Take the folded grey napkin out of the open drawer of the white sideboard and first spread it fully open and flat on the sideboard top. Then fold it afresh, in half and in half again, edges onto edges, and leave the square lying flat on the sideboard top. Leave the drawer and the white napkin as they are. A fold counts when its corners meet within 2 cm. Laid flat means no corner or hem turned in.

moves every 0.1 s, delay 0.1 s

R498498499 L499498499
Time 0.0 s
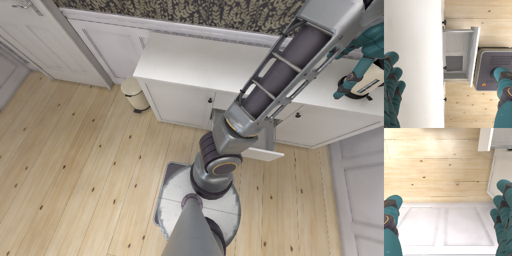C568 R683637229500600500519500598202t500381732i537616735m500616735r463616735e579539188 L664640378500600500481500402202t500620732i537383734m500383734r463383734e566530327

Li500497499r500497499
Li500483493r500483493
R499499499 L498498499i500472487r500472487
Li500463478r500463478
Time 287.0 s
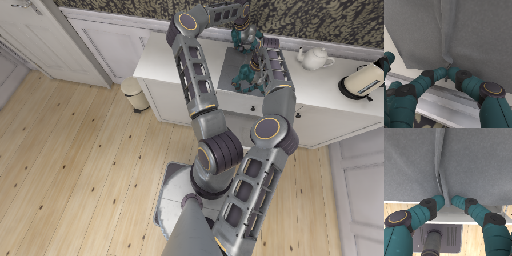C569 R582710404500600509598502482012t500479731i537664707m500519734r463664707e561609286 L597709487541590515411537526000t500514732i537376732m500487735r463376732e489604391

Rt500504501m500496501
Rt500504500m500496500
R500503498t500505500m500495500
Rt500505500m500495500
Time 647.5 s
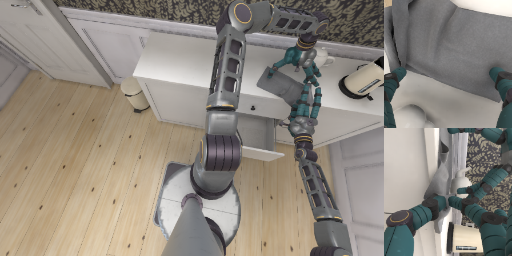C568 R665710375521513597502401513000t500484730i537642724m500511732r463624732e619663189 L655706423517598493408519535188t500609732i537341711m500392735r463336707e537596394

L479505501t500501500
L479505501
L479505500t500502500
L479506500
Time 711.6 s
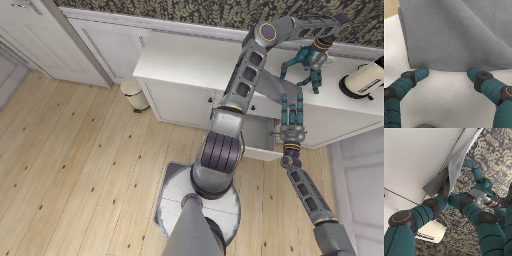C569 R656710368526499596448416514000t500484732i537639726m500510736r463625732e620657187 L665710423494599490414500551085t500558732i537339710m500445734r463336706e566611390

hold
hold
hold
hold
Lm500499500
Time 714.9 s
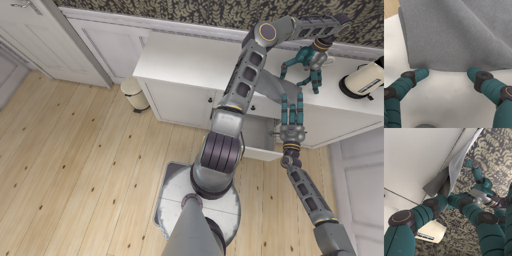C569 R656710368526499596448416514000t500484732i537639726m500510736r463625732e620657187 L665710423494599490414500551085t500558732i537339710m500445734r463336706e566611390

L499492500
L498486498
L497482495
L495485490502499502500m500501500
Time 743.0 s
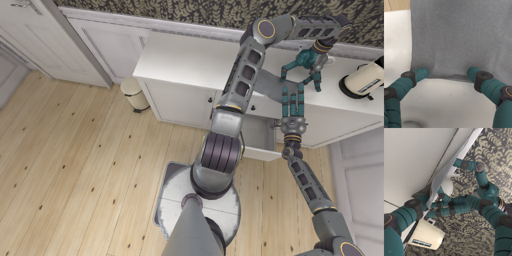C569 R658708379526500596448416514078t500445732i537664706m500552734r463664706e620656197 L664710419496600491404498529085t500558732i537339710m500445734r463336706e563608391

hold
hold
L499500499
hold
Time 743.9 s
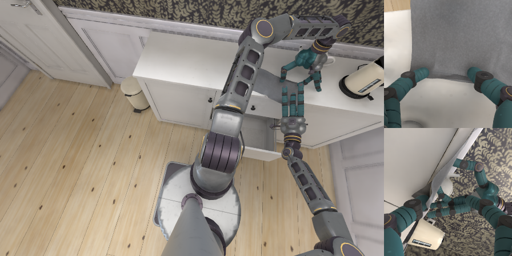C569 R658708378526500596448415514079t500444732i537664706m500552734r463664706e620656196 L664710419497600491404500529085t500558732i537339710m500445734r463336706e562608391

R497502486502500505500e499508489
R497506483502500506500e499510488
R497510484502500505500e498512489 Lm500499500
R496515486502499505500
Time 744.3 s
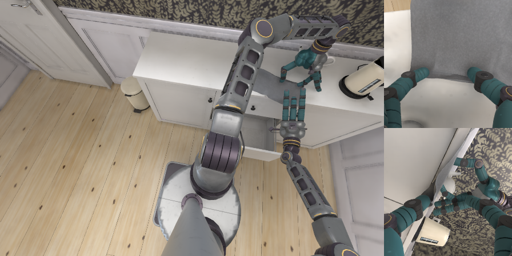C569 R657710372527499596455411512079t500445732i537664706m500552734r463664706e620657192 L664710419497600491404500529085t500558732i537339710m500445735r463336706e561608391

R498519491502499506500 L498500500
R500520498502500506500
R502516506502500505500
R503510513501500505500
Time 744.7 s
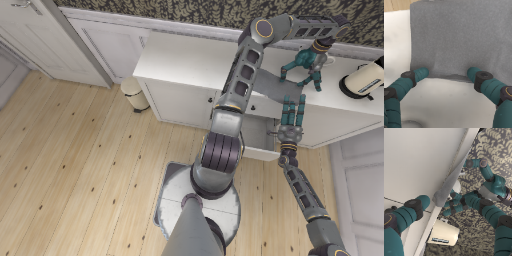C569 R657719370526499596463407509079t500445732i537664706m500552734r463664706e619664189 L664710419497600491404500529085t500558732i537339710m500444735r463336706e561608392

R504504517501500504500
R502500518
R502497515
R501495510499501500500
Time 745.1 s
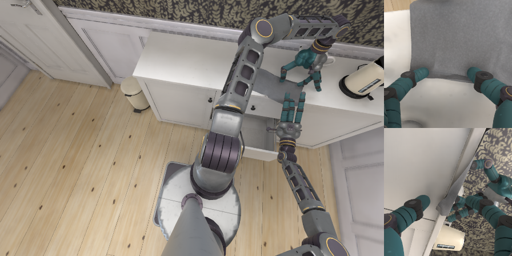C569 R658721377526498597467406507079t500445732i537664706m500552734r463664706e617668197 L664710419497600491404500529085t500558732i537339710m500444735r463336706e561608391

R500495506 L499500499
hold
Lm500501500
hold
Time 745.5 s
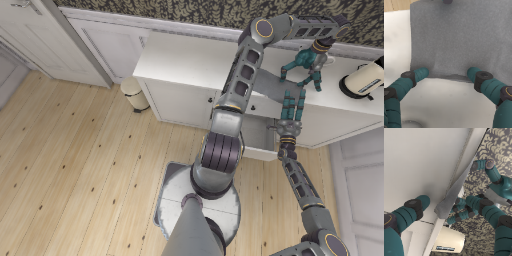C569 R659720380526499597467406508079t500445732i537664706m500552734r463664706e617667200 L664710419497600491404500529085t500558732i537339710m500444735r463336706e561608391

Lt500500499
hold
hold
hold
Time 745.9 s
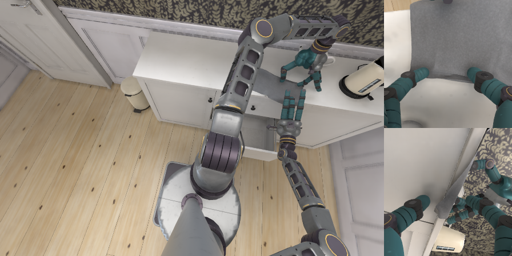C569 R659720380526499596467406508079t500445732i537664706m500552734r463664706e617667200 L664710419497600490404500529085t500558731i537339710m500445734r463336706e561608391

Lt500500501
hold
R501498500t500506500m500494500
R505498500t500512500m500489500 Lt500501501
R506497500t500512500m500489500
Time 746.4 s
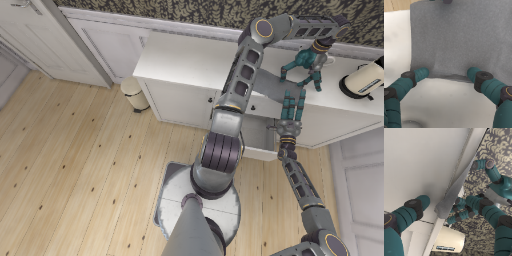C569 R659720380526499596467406508077t500446732i537664706m500551734r463664706e617667200 L664710419497600491404500529084t500558732i537339710m500445734r463336706e561608391

R506495500t500513500m500489501
R504493500t500513500m500489501 Lm500499500
R502492500t500503499i500499501m500496499r500499501
R499493499t500510497i500494505m500485495r500493506
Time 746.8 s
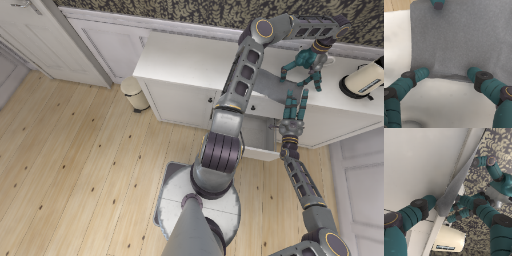C569 R662719380526499597467406508048t500461732i537664706m500537735r463664706e617666201 L664710419497600491404500529084t500558732i537339710m500445734r463336706e561608391

R499493498t500501500i500501500m500498500r500501500
R499494496t500508499i500497503m500489498r500497503 Lt500501500
R499494495t500513496i500490508m500482494r500490507
R499493493t500500501i500500499m500500501r500502499
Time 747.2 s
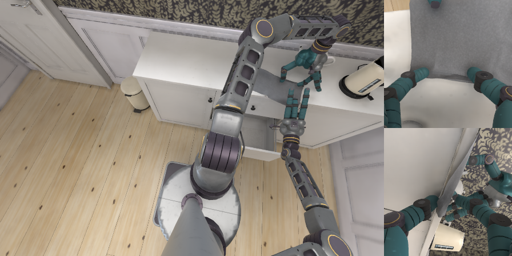C569 R662717379526499596467406508034t500466731i537664707m500529733r463662708e617665199 L664710419497600491404500529085t500558732i537339710m500445734r463336706e561608391

R499492492i500506494m500509504
R499492493i500516486
R499492495
R499491497m500502500r500502498
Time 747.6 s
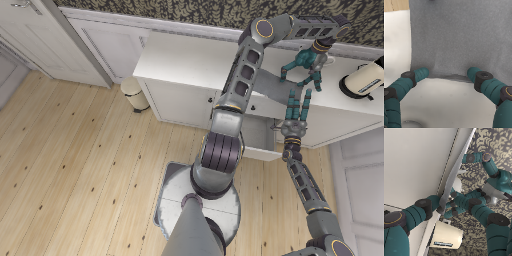C569 R663715377527499596468406508033t500468732i537656714m500529735r463663708e618664196 L664710419497600491404500529085t500558732i537339710m500445734r463336706e561608391

R500490497i500506494
R500491498i500504496
R499492499i500504496r500503497
R498494500i500503497
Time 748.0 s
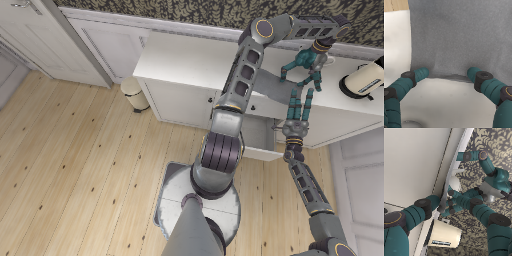C569 R663712376527499596467406508035t500467732i537661709m500530735r463662709e619662194 L664710419497600491404500529085t500558732i537339710m500445734r463336706e561608391

Ri500505495
Lt500501500
R499498499
Rr500504496
R498498495
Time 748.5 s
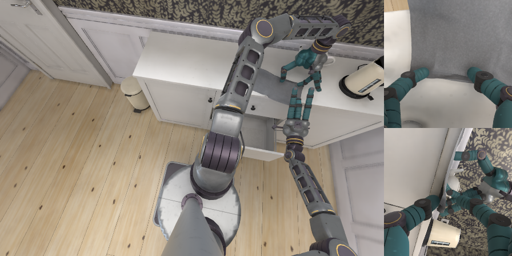C569 R663711376526499596467406508035t500467732i537661710m500531735r463661709e619661194 L664710419497600491404500529085t500558732i537339710m500445734r463336706e561608391

R496498490
R494500484 Lm500499501
R491502479
R485505482e500502487
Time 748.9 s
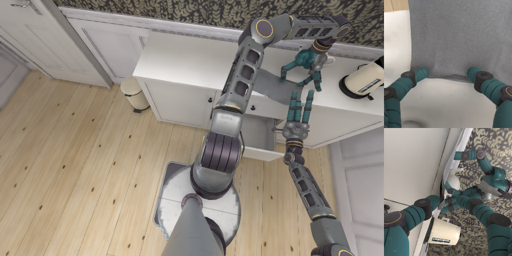C569 R661712371527499596468406508035t500467732i537661710m500531735r463661710e619661190 L664710419497600491404500529085t500558732i537339710m500445735r463336706e561608391

R479506490
R474505500 Lm500499500
R473505504
R473502507 L498500499
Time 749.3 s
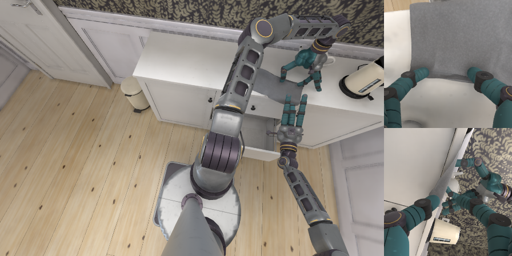C569 R653715368527499596467406508035t500467732i537661710m500531735r463661710e619663186 L664710419497600490404500529085t500558732i537339710m500445735r463336706e561608391

R473500510
R473498512
R473498512
R476497514
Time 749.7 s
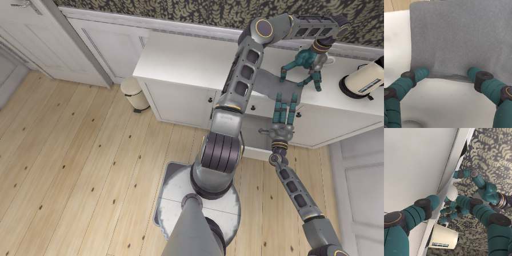C569 R641716372527499596467406508035t500467732i537661710m500531735r463661710e618665189 L664710419497600491404500529085t500558732i537339710m500445735r463336706e561608391

R479495516
R487493518
R497490518
R506490512
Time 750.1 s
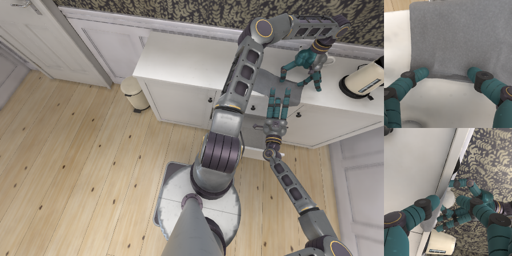C569 R635714380527499596467406508035t500467732i537661710m500531735r463661710e618665195 L664710419497600491404500529086t500558732i537339710m500444735r463336706e561608391

R511493503 L499500499
R515496496
R517497494e501497498
R518497495e500499500
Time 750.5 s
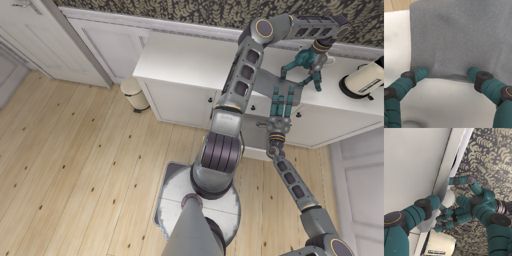C569 R640712381526499596468406508035t500467732i537661710m500531735r463661710e618664197 L664710419497600491404500529086t500558732i537339710m500444735r463336706e561608391

R519497496
R519497496
R518498495
R517497495
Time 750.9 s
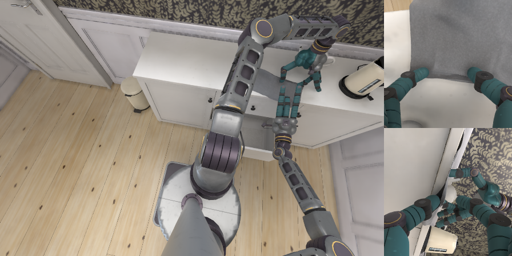C569 R649712380526499597467406508035t500467732i537661710m500531735r463661710e618664196 L664710419497600491404500529086t500558732i537339710m500444735r463336706e561608391

R518496495
R517497494 Lt500500501
R516497494
R513496494
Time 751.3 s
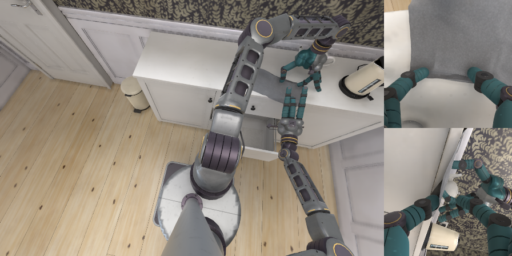C569 R656712377526499597467406508035t500467732i537661710m500531735r463661710e618664194 L664710419497600491404500529086t500558732i537339710m500444735r463336706e561608391

R512496494
R509497495 Lt500500499
R507498496
R504498498 Lm500500499
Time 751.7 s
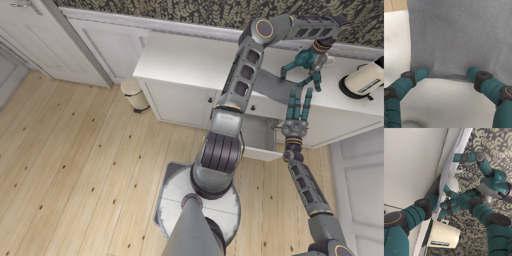C569 R661711376526499597467406508035t500467732i537661710m500531735r463661710e619663193 L664710419497600491404500529085t500558732i537339710m500444735r463336706e561608391

Lm500499500
Lm500500501
Lm500500501
Lt500500501
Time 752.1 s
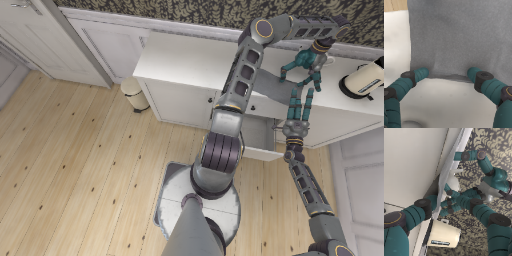C569 R662711375526499597467406508035t500467732i537661710m500531735r463661710e619663193 L664710419497600491404500529085t500558731i537339710m500445734r463336706e561608391

R497498499t500494500m500506500
R495500500t500488500m500512500
R492503500t500488500m500512500
R489506500
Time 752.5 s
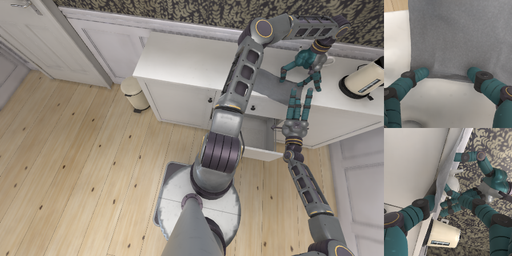C569 R661712375526499596467406508050t500460732i537661710m500538735r463661710e619663193 L664710419497600491404500529085t500558732i537339710m500445735r463336706e561608391

R488509499
R488512499
R491513501
R494513503
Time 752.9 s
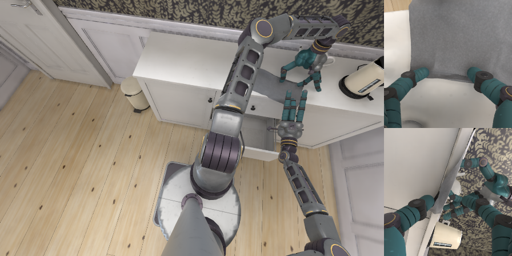C569 R657717375526499596467406508061t500454732i537661710m500543735r463661710e618666193 L664710419497600491404500529085t500558732i537339710m500445735r463336706e561608391

R497509507e498502516
R499504511e499496520 Lm500500499
R500498511e500492519
R501494508e501488515
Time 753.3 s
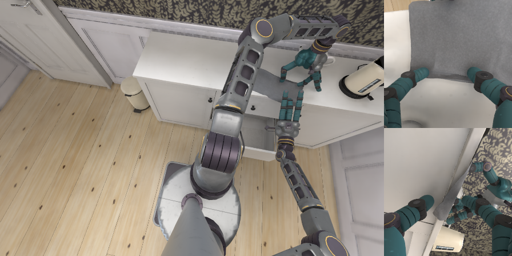C569 R656721379526498597467406507061t500454732i537661710m500544735r463661710e617668198 L664710419497600491404500529085t500558732i537339710m500445734r463336706e561608391

R500492504e502489510
R499490502 Lm500500501
R499490500
R499489499
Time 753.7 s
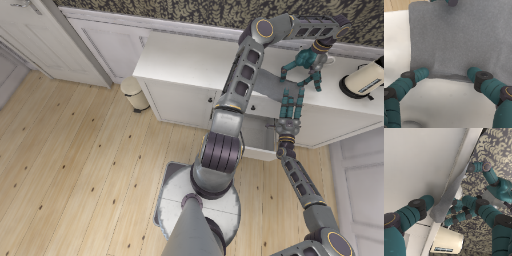C569 R657718381526499596467406508061t500454732i537661710m500544735r463661710e618663202 L664710419497600491404499529085t500558732i537339710m500445734r463336706e562608391

R499492498
R499493498 Lt500500499
R499494496
R498495494
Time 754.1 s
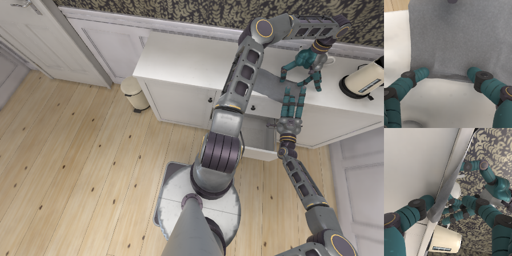C569 R657715381526499596467406508061t500454732i537661710m500544735r463661710e618662200 L664710419497600491404500529085t500558732i537339710m500445735r463336706e561608391

R498495493
R498494493 Lm500499500
R498492493
R498492493 Lt500500501
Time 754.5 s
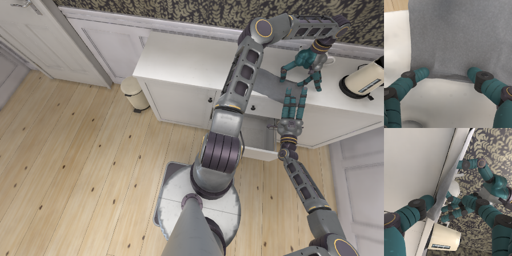C569 R656714378527499596467406508061t500454732i537661710m500544735r463661710e619660198 L664710419497600490404500529085t500558731i537339710m500445735r463336706e561608391

R500491495
R501490496
R500491497
hold
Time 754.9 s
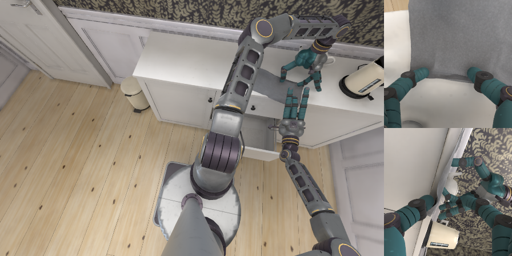C569 R657710376527499596467406508061t500454732i537661710m500544735r463661710e620658195 L664710419497600491404500529085t500558732i537339710m500445734r463336706e561608391

hold
hold
hold
R500497499
R501496499
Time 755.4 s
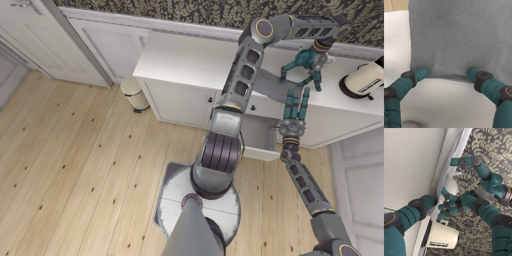C569 R657710376526499596467406508061t500454732i537661710m500544735r463661710e620658194 L664710419497600491404500529085t500558732i537339710m500445734r463336706e561608391

R503495499
R504495500
R505494500
R505494500
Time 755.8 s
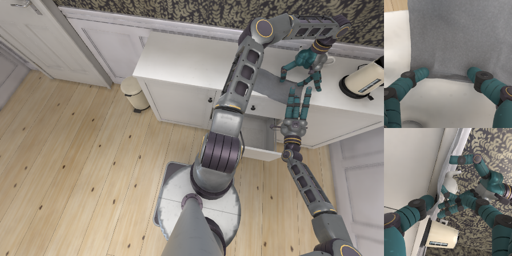C569 R659709376526499596467406508061t500454732i537661710m500544735r463661710e620657194 L664710419497600491404500529085t500558732i537339710m500445734r463336706e561608391

R505495500
R503496500
R502496500
hold
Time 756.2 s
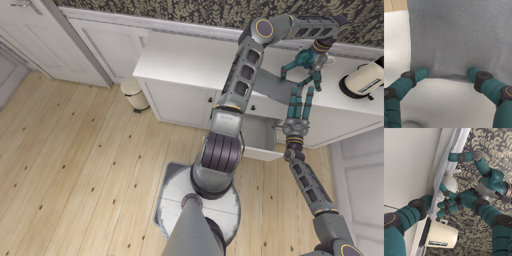C569 R661708376526499597467406508061t500454732i537661710m500544735r463661710e620656195 L664710419497600491404500529085t500558732i537339710m500445734r463336706e561608391

hold
R499498499
Lm500499501
hold
Rt500503500i500503497m500497500r500503497
R500499500t500505500m500495500
R501501501t500505500m500495500
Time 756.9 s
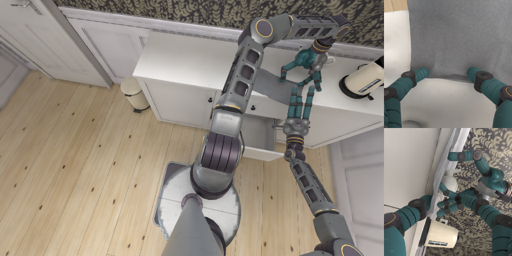C569 R661708376526499596467406508059t500455732i537660710m500542735r463660710e620656195 L664710419497600491404500529085t500558732i537339710m500445735r463336706e561608391

R501502500t500505500m500495500 Lm500499500
R500501499t500505500m500495500
R500501499t500505500m500495500
R500501500t500505500m500495500
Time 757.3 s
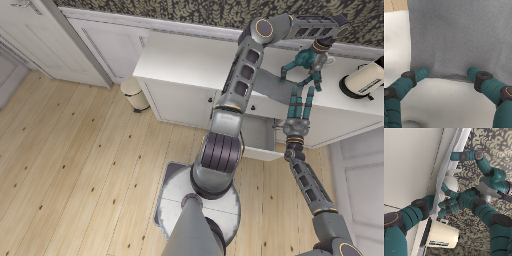C569 R662709376526499596467406508046t500461732i537659711m500536735r463660711e620657196 L664710419497600491404500529085t500558732i537339710m500445735r463336706e561608391

R500501500t500505500m500495500 Lt500501500
R500501499t500505500m500495500
R500501499t500505500m500495500
R500501499t500505500m500495500
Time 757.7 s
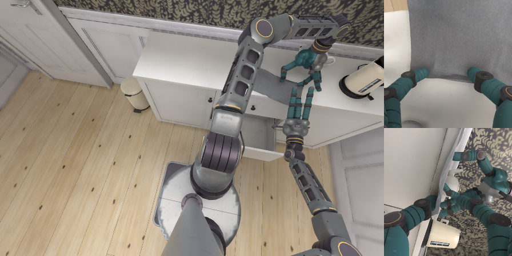C569 R662711377526499596467406508035t500467732i537659711m500530735r463660711e620658196 L664710419497600491404500529085t500558732i537339710m500445735r463336706e561608391

R500500499t500505500m500495500
R500501499t500505500m500495500
R500501499t500505500i500505495m500495500
R499501499t500505500m500495500
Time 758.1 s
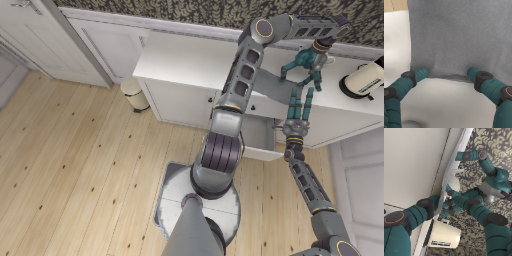C569 R663712377526499596467406508023t500473732i537659711m500524735r463660711e619659197 L664710419497600491404500529085t500558732i537339710m500445735r463336706e561608391

R500501499t500505500m500495500 Lm500498500
R500501499t500505500m500495500
R500501500t500505500m500495500
R500501500t500505500m500495500
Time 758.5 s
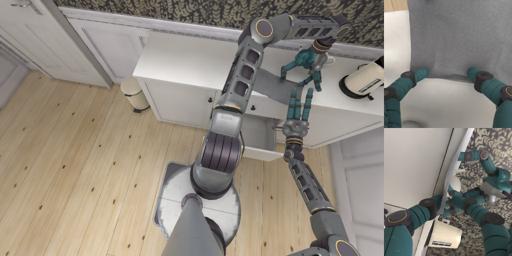C569 R663713376526499596467406508011t500478732i537658712m500518735r463660711e619660197 L664710419497600491404500529086t500558732i537339710m500444735r463336706e561608391

R500501499t500505500m500495500 Lm500499500
R499501499t500505500m500495500
R499501499t500505500m500495500
R499501500t500505500m500495500
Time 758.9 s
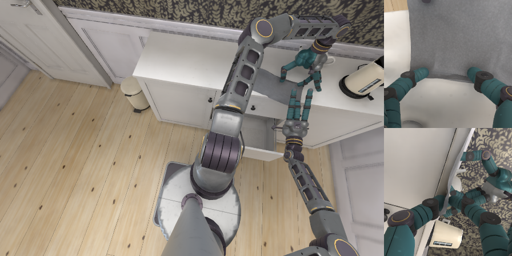C569 R664714376526499596467406508000t500484732i537658712m500512735r463660711e619660197 L664710419497600491404500529086t500558732i537339710m500444734r463336706e561608391

Rt500505500m500494500
R499498499t500503500m500497499
Rt500509496i500504497m500485493r500502498
Rt500517492i500499501m500473487r500498502 Lm500499500
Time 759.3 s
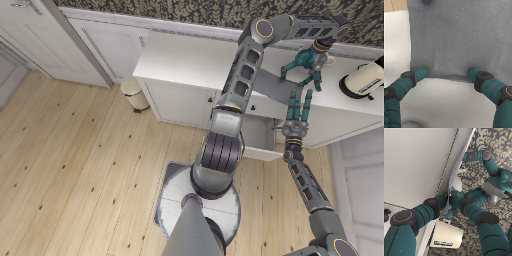C569 R664715376526499596467406508000t500485733i537658712m500513737r463659711e619661198 L664710419497600491404500529086t500558732i537339710m500444734r463336706e561608391

Rt500523489i500494505m500463481r500493506 Lm500500501
Ri500488509r500490507 Lm500500501
Ri500488509r500490507
Ri500491506r500493505
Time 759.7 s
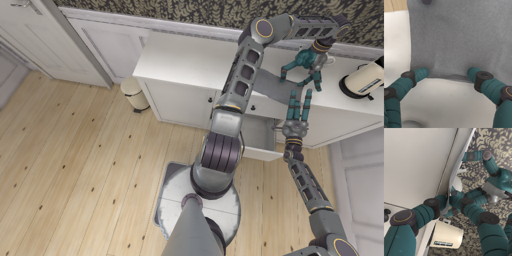C569 R664715376526499596467406508000t500486733i537650718m500513736r463648720e619661198 L664710419497600491404500529085t500558732i537339710m500445735r463336706e561608391

Ri500490507r500499500 Lm500500499
Ri500491506r500502498 Lt500500501
Ri500492505r500503498 Lt500500501
Ri500497501 Lt500500501
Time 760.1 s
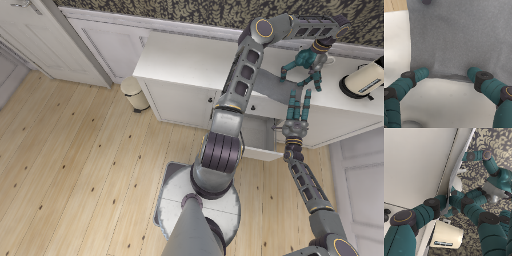C569 R664715376526499596467406508000t500486733i537639726m500513736r463636728e619661198 L664710419497600491404500529085t500558732i537339710m500445734r463336706e561608391

Ri500498501r500506496 Lt500501500m500500501
Ri500497501 Lt500500499
Ri500495503
Li500496496
